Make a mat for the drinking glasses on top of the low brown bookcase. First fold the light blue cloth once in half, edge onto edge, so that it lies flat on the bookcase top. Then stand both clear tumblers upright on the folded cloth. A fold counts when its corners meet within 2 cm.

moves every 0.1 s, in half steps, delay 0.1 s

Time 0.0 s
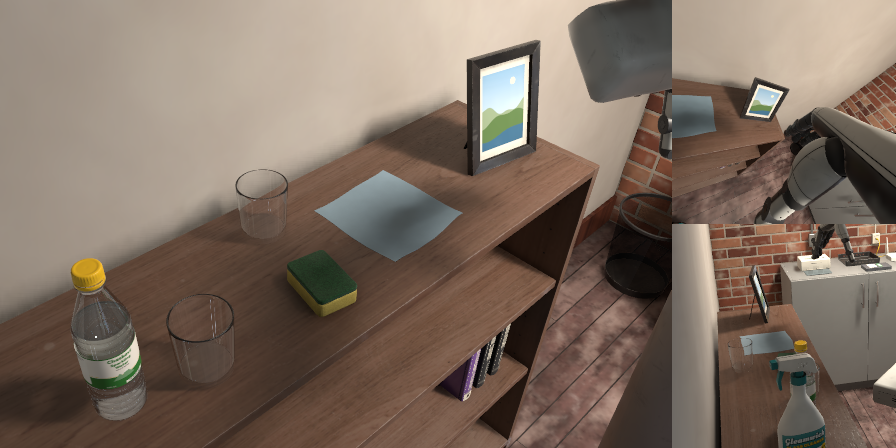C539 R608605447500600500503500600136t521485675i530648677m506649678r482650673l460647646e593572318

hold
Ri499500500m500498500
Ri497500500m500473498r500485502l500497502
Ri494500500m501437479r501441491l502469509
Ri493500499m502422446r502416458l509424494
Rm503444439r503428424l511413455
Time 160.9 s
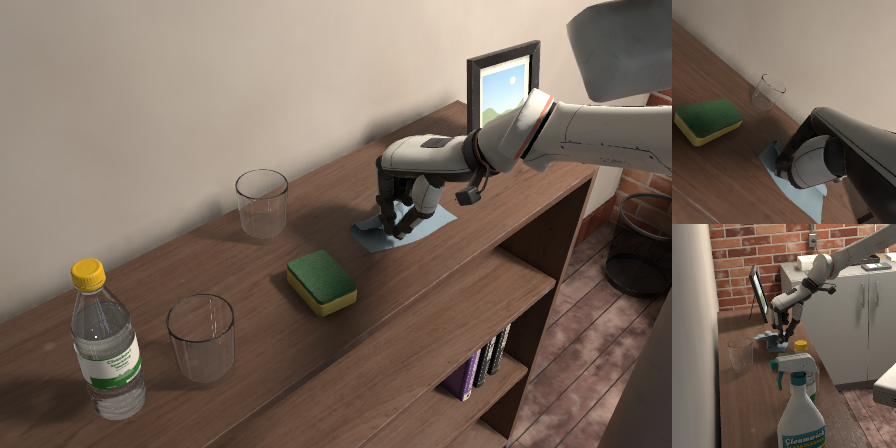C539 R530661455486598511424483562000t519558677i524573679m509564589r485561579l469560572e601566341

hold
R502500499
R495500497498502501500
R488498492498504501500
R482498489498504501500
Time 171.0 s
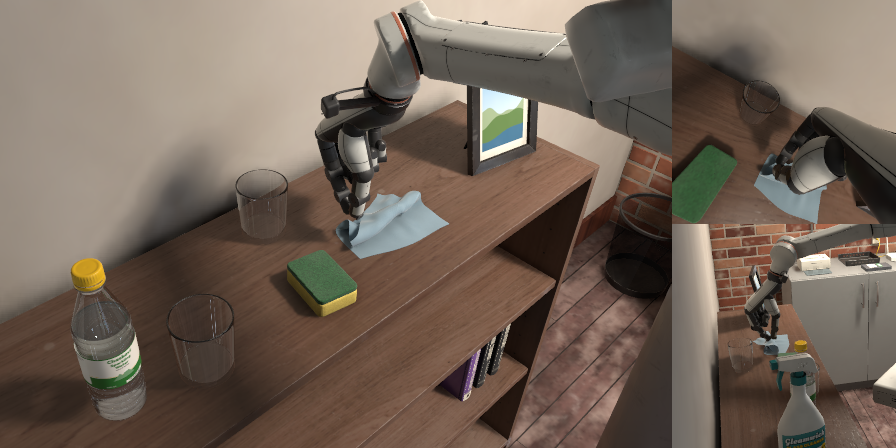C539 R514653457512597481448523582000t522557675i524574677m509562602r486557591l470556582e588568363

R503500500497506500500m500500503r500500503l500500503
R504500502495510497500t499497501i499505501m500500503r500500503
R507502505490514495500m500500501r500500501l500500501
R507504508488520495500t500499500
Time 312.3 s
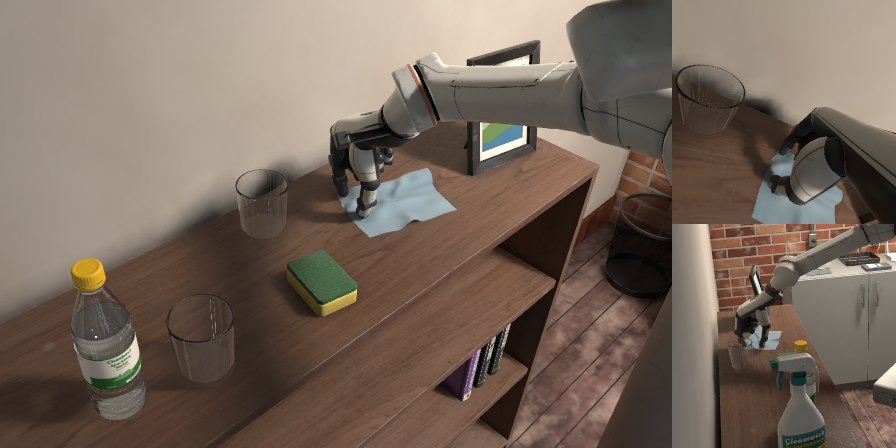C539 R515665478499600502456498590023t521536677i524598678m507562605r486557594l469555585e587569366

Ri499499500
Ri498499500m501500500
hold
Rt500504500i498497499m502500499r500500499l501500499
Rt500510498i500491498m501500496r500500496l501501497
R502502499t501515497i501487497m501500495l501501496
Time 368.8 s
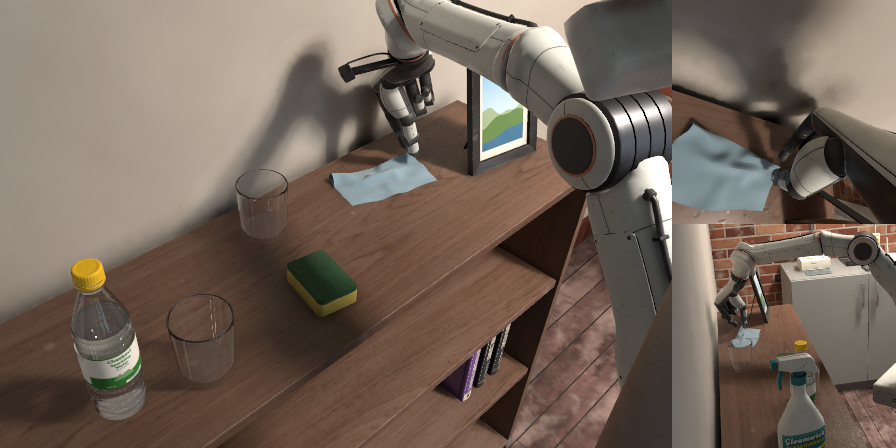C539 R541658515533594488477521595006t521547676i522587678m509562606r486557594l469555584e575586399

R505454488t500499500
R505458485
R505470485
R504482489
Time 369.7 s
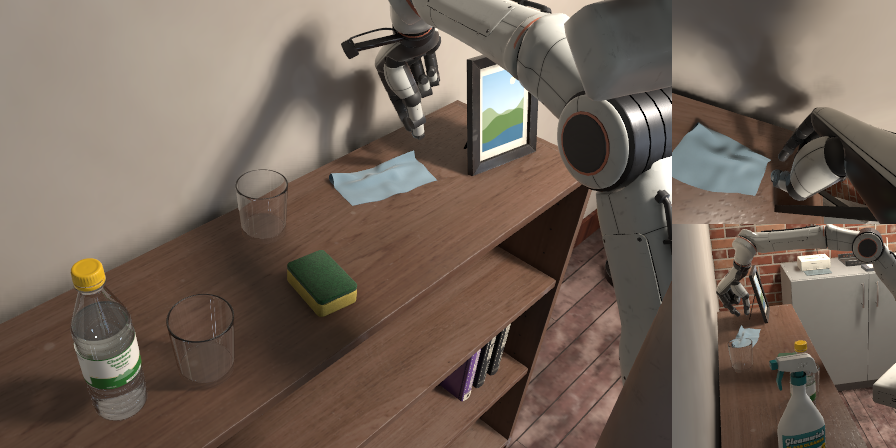C539 R541649512533594488477521595007t521546676i522587678m509562606r486557594l469555584e576584396

R505508493
R508518488500502500500
R511528485
R511534485
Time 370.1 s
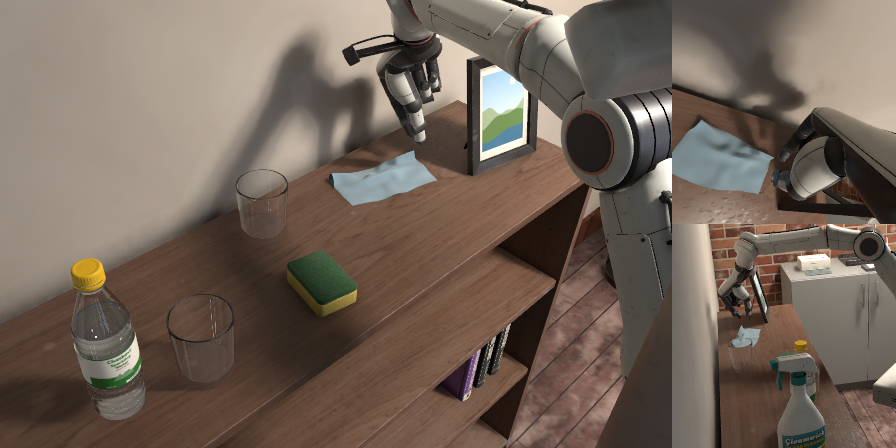C539 R543653510533594487478521595007t521546676i522587678m509562606r486557594l469555584e577582394

R508530491
R505522496500500500500
R504512499
hold
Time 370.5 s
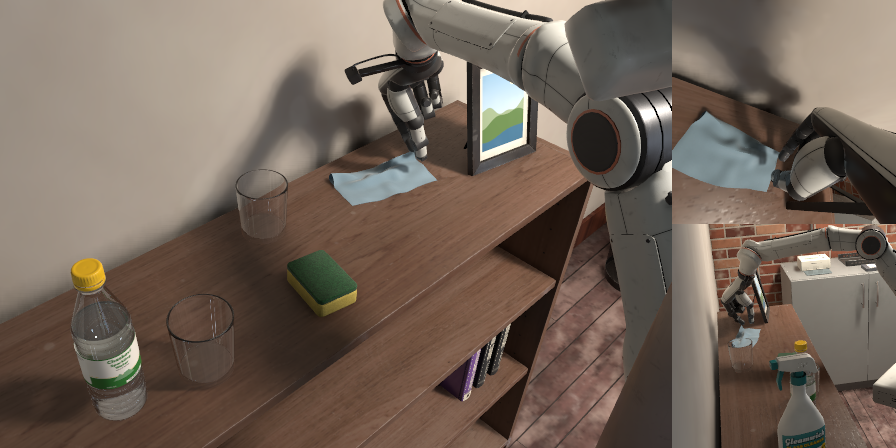C539 R543658509533593487478521595007t521546676i522587678m509562606r486557594l469555584e578582393

hold
hold
R500500500
R498502501
R498504501
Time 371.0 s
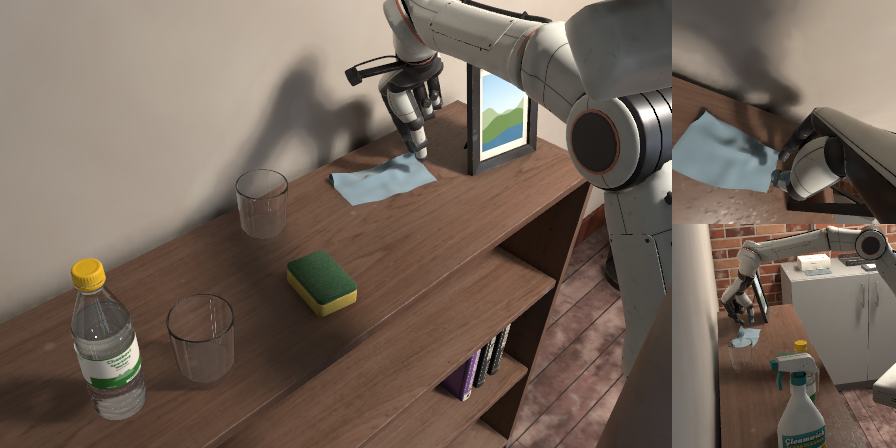C539 R543659510533593487478521595007t521546676i522587678m509562606r486557594l469555584e578582394

R501504502
R501506502
R501506502
R501506502
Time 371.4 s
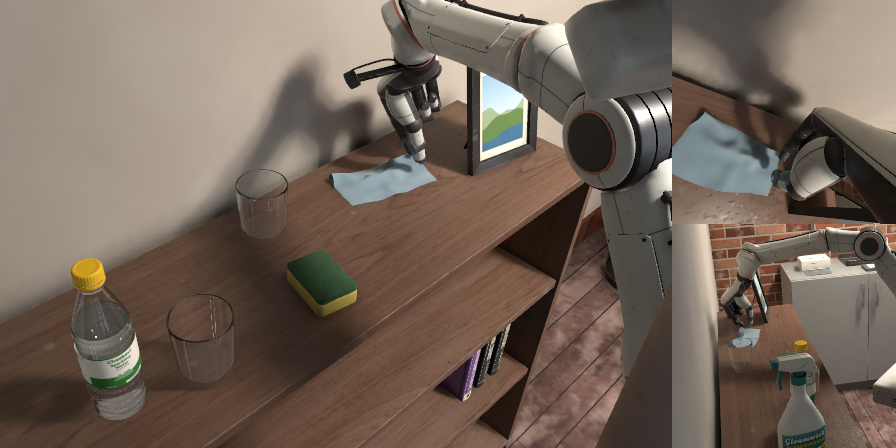C539 R543661510533593487478521595007t521546676i522587678m509562606r486557594l469555584e577583395

R501506502
R501506502
R500506500
R500504500
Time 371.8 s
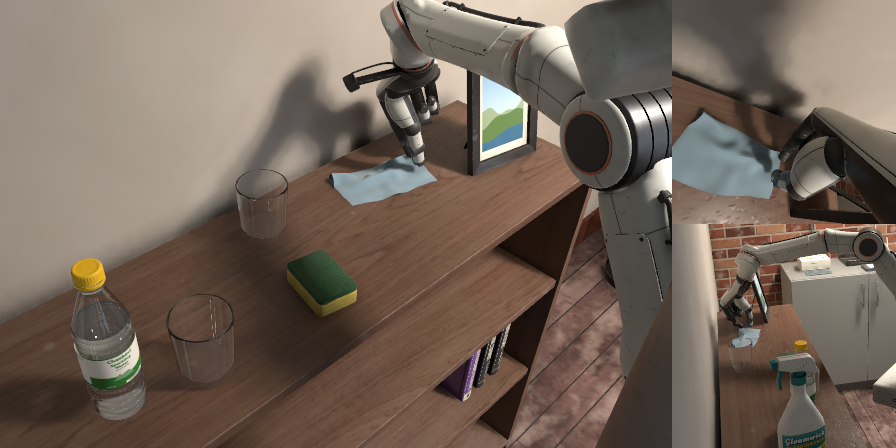C539 R543663511533593487478521595007t521546676i522587678m509562606r486557594l469555584e577583396

R502504499500498500500
R502502499
R502502499
hold
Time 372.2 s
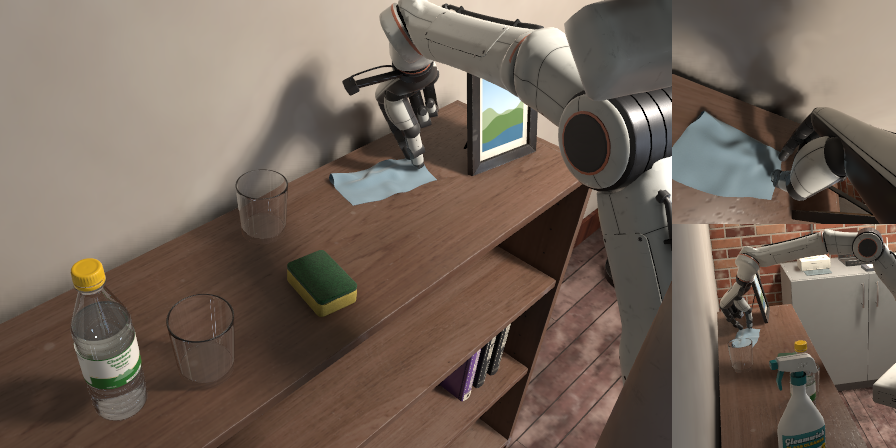C539 R543664511533593487477521595007t521546676i522586678m509562606r486557594l469555584e577583396

R503500497i500501500
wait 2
R503482497i500502500
R500464494
R487452485502504506500
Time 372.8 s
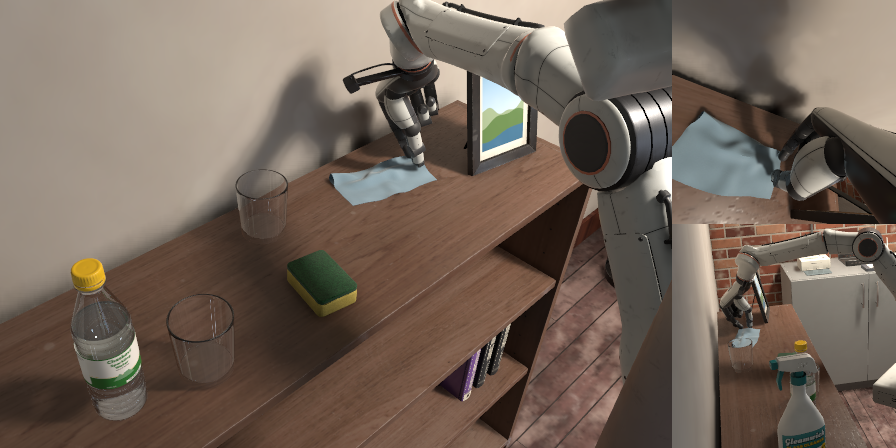C539 R543661511533593487477521595007t521546676i522587678m509562606r486557594l469555584e577583396

R471454470502508511500i499500500
R455462457500512516500
R445476450500516518500
R438494451500518521500
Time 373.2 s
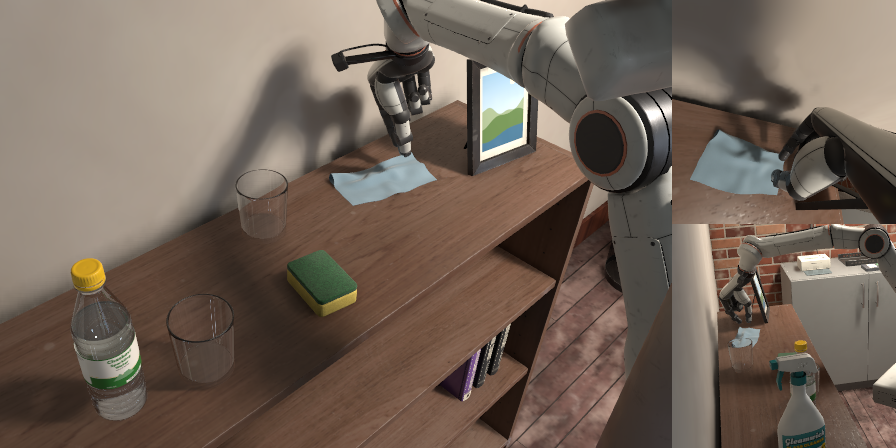C539 R532653503521597486484517597008t521546676i522587678m509562606r486557594l469555584e577579389

R435504453498518523500
R435510456498518523500
R436508457498518523500
R448506465499512517500
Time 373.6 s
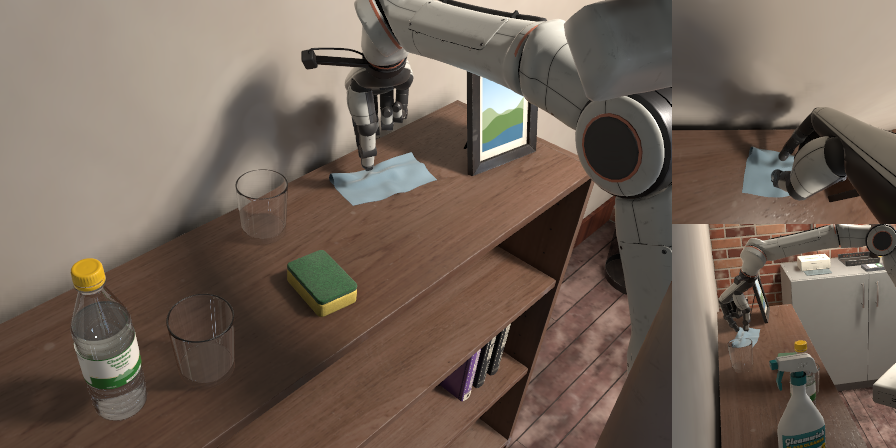C539 R516655494503599485495516599008t521546676i522587678m509562606r486557594l469555584e576577384

R466504474499508511500
R485500486499504508500
R498498494498502504500
hold
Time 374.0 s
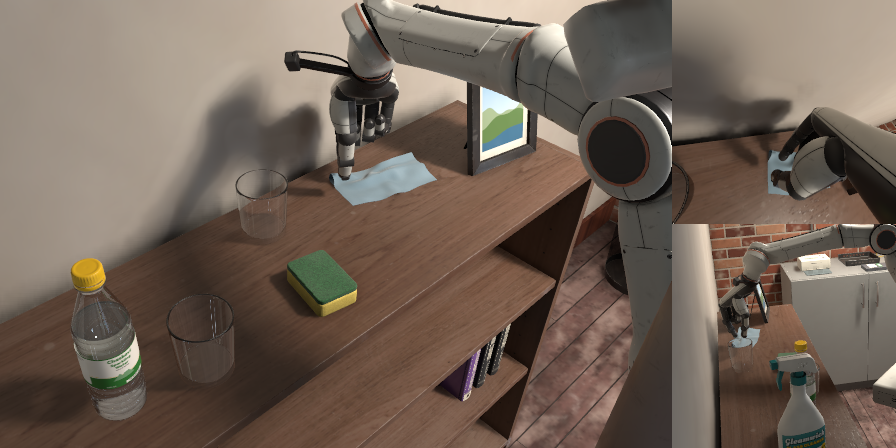C539 R511656490497599484498516599008t521546676i522587678m509562606r486557594l469555584e576576382

hold
R502510499502500506500
R503522500505500509500
R498526507504500507500
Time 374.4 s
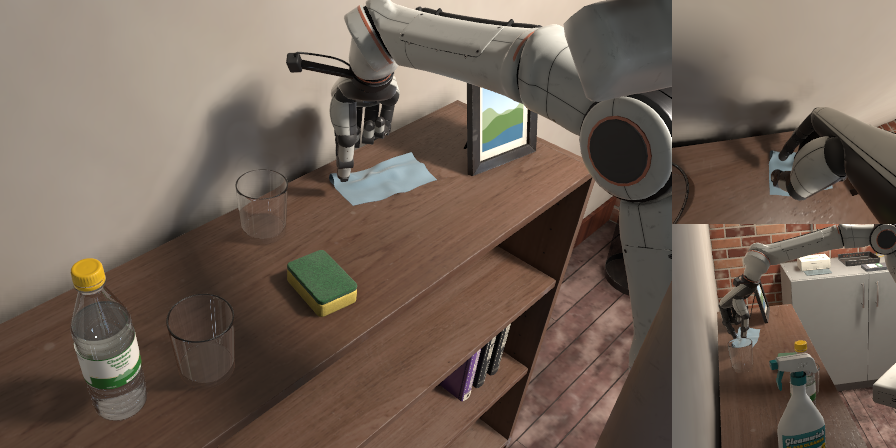C539 R511657491494599485498515599008t521546676i522587678m509562606r486557594l469555584e576576382

R495520515
R496512511
hold
hold
